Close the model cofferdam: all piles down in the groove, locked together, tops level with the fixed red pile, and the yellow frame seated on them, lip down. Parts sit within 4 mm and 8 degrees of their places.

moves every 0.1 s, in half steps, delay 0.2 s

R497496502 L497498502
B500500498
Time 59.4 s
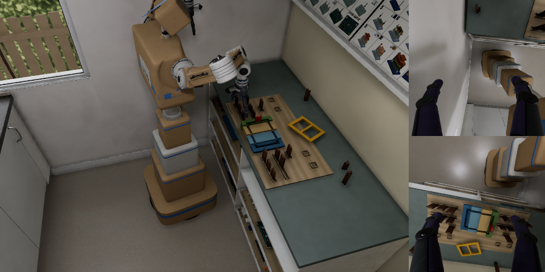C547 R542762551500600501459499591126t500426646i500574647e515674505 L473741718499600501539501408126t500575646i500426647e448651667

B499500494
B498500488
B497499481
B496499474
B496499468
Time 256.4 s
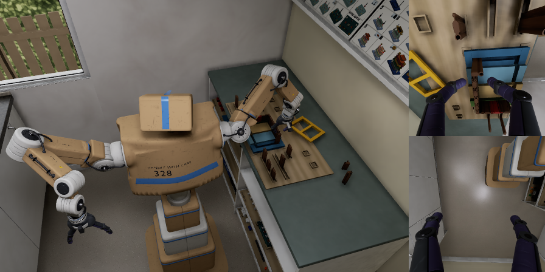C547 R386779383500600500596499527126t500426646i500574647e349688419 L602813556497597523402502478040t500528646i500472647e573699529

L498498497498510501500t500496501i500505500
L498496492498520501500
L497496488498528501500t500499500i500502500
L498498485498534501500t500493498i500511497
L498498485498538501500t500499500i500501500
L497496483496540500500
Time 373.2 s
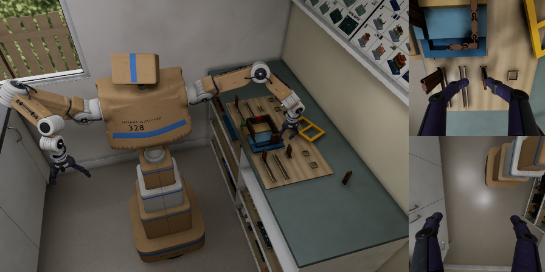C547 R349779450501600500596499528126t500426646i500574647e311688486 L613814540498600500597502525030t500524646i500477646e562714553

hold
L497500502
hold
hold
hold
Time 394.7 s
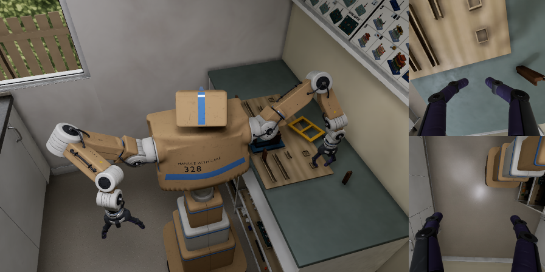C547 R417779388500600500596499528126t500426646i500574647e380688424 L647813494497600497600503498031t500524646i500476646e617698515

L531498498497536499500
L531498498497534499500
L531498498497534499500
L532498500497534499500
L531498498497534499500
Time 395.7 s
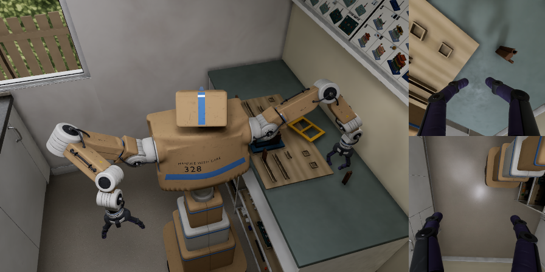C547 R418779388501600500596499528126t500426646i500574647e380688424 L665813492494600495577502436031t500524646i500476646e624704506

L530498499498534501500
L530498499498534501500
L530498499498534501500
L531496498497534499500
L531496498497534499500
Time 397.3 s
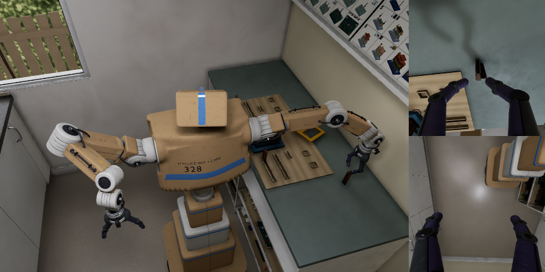C547 R418779388500600500596499528126t500426646i500574647e380688424 L684817490488599498518500402031t500524646i500476646e633723492

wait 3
L500502500
L503508498
L503514498
L503516498
L502520499
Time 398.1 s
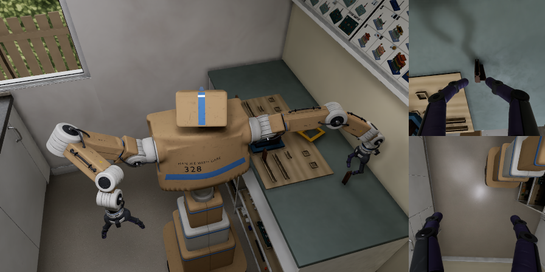C547 R418779388500600500596499528126t500426646i500574647e380688424 L685819490488599498518500402031t500524646i500476646e633724492

L498520501
L498516501502500499500
L498510501
hold
hold
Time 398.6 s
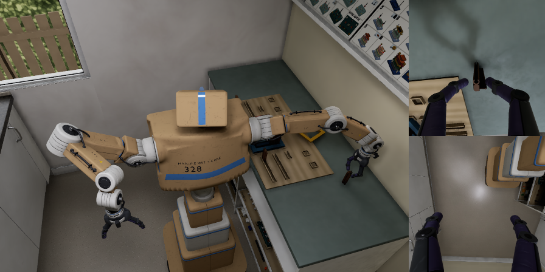C547 R418779388500600500596499528126t500426646i500574647e380688424 L686824489488599499518501402031t500524646i500476646e634730491

hold
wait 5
Lt500496500i500504500
hold
Li500504500
Lt500496500i500504500
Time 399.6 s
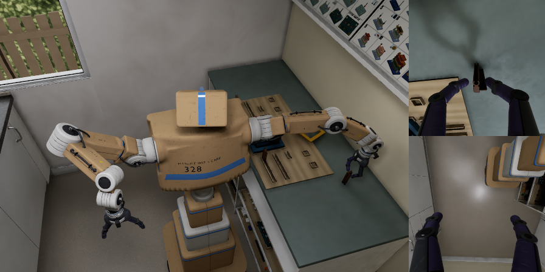C547 R418779388500600500596499528126t500426646i500574647e380688424 L686825489488599499518501402028t500522646i500478646e634731491

Li500504500
Lt500496500i500504500
Lt500496500i500504500
Li500504500
Lt500496500i500504500
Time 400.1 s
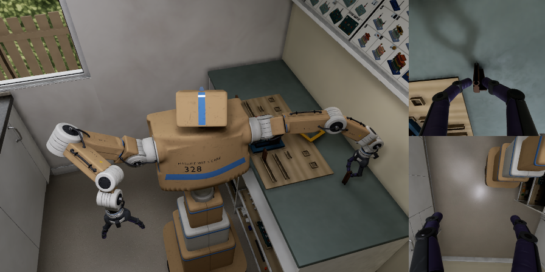C547 R418779388500600500596499528126t500426646i500574647e380688424 L686825489488599499518501402016t500517646i500484646e634731491

Lt500496500i500504500
Li500505500
Lt500501500i500501500
Lt500494497i500511495
Lt500485493i500522488
Lt500479489i500529483
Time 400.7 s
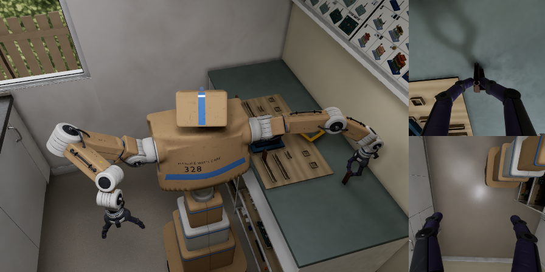C547 R418779388500600500596499528126t500426646i500574647e380688424 L686825490488599499518501402008t500513646i500488647e634731491

hold
Lt500481490
L497496502
Lt500482491
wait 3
L497476502
L497454502
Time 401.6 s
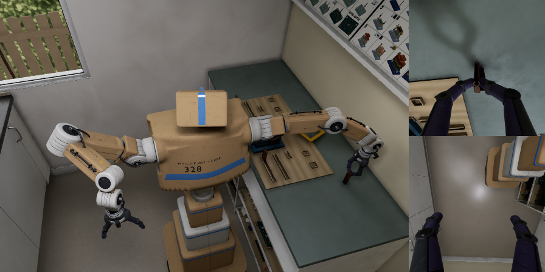C547 R418779388500600500596499528126t500426646i500574647e380688424 L686825490488599499518501402004t500510645i500490645e634731491

L493434500
L489420502
L479416503
L466416506
L454420509
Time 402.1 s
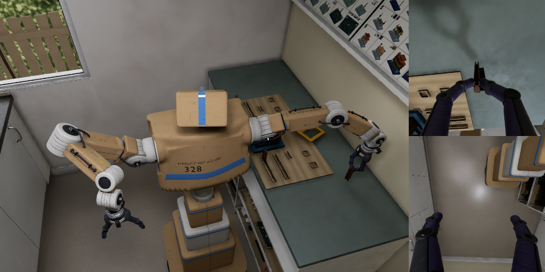C547 R418779388500600501596499528126t500426646i500574647e380688424 L685813489488599499518501402004t500510645i500490645e633720491

L452426510
L459440510
L471458506
L483478503
hold
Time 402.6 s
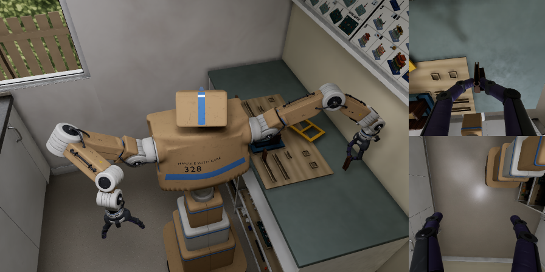C547 R417779388500600500596499528126t500426646i500574647e380688424 L675794491489599499518501402003t500510645i500490645e624700495

L497496502
hold
hold
B496497500
L498496501 B489493500
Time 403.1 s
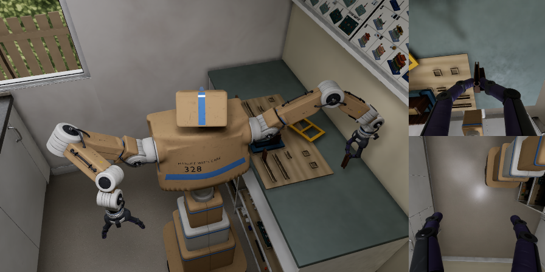C547 R418779388500600500596499528126t500426646i500574647e380688424 L674792492488599499518501402003t500510645i500490645e623697495

B482488500
B474482500
B466477500
B460473500
B455470501
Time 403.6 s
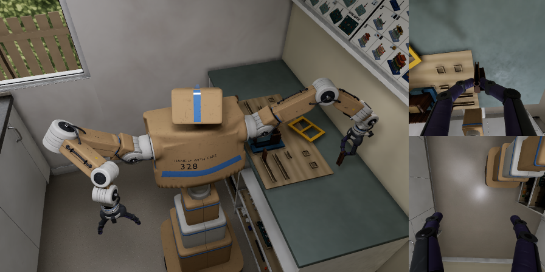C547 R411779393500600501596500528126t500426646i500574647e372688430 L667792497488599499518501402003t500510645i500490645e616697501

B450466501
B446463500
B445462500
B444462501
B443461501
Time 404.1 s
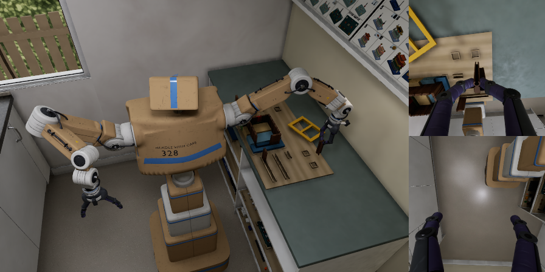C547 R386779415500600500596499528126t500426646i500574647e345688453 L642791519488599499518501402003t500510645i500490645e588697525

B445463500
B447464500
B452468500
B456470501
B461473501
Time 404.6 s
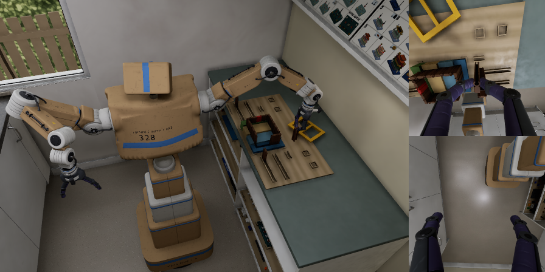C547 R362779436501600500596499528126t500426646i500574647e324688471 L617791540488599499518501402003t500510645i500490645e567698543

B468478500
B476484500
B483488500
B491493500
hold
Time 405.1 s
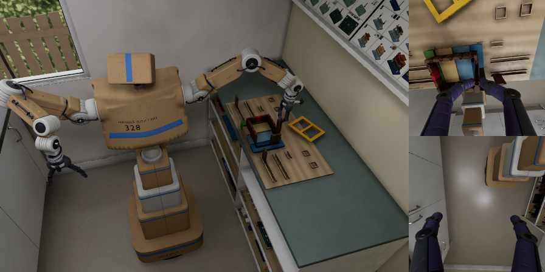C547 R344779450501600500596499528126t500426646i500574647e307688486 L600791555488599499518501402003t500510645i500490645e550698558

hold
hold
hold
hold
hold
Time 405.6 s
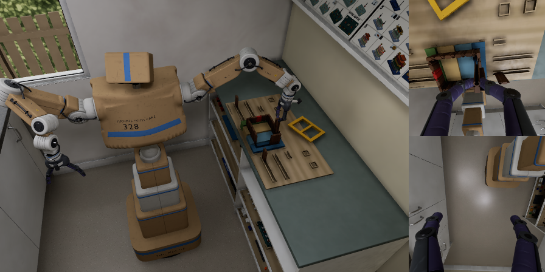C547 R343779451500600501596499528126t500426646i500574647e305688488 L598792556488599499518501402003t500510645i500490645e547698560

hold
hold
L494498501500492500500
L488498503500484500500
L482498501500474500500
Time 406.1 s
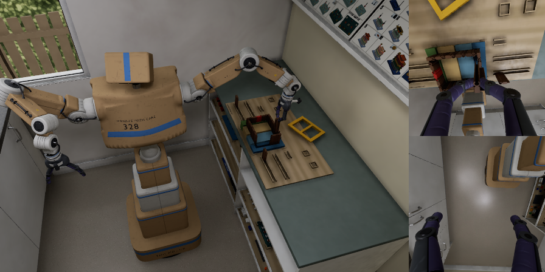C547 R343779452500600501596499528126t500426646i500574647e305688488 L598792556488599499519501402003t500510645i500490645e547697560

L479498501500468500500
L478500499500466500500
L478500499498468501500
L478500499498466501500
L477500500501464502500
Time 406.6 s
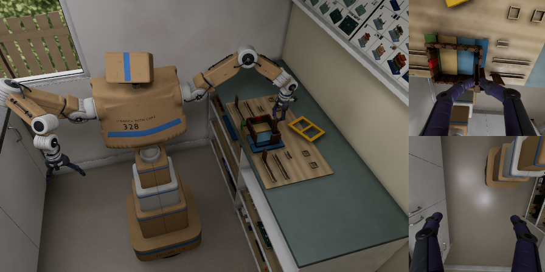C547 R342779452500600501596499528126t500426646i500574647e305688488 L595792556488599496541501409003t500510645i500490645e545696564

L477500500501466502500
L478498499500468500500
L479498501500466500500
L479500501498466501500
L477500500498466501500
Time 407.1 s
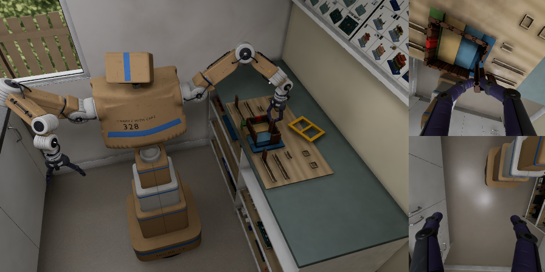C547 R343779452500600501596499528126t500426646i500574647e305688488 L590793555490599492567501425003t500510645i500490645e543694570

L477500500500466500500
L478500499501466502500
L478500499500466500500
L479500501500466500500
L479498501498466501500
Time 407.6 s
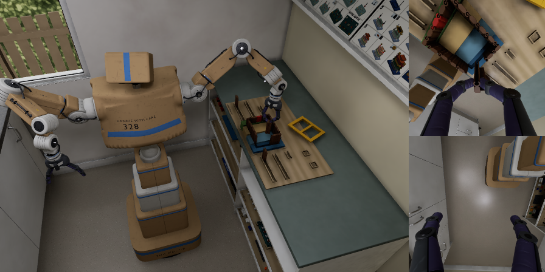C547 R342779452500600501596499528126t500426646i500574647e305688488 L585794555492599489588502453003t500510645i500490645e539693578

L478498499498466501500
L478500499500466500500
L478500499500466500500
L478500499498466501500
L477500500498466501500
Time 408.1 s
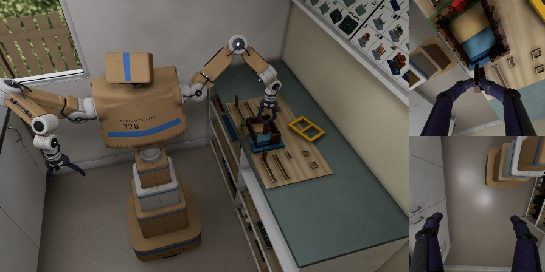C547 R342779452500600500596499528126t500426646i500574647e305688488 L580795555496599487598501480003t500510645i500490645e536693583

L477500500500466500500
L478500499500466500500
L481498500498468501500
L484498500498474501500
L488498500500482500500
